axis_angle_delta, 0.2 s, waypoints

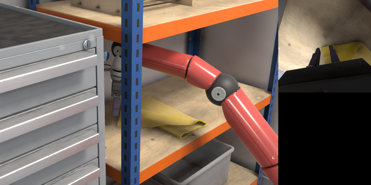R 642 187 586, 8 8 -99, 72 -69 0, 29. Camera -268 1048 1173, 63 -68 -38, -73 -69 2

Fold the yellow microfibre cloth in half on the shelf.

position: -0.5 -0.8 -1.4; rotation: -0.13 0.10 0.99 3.5
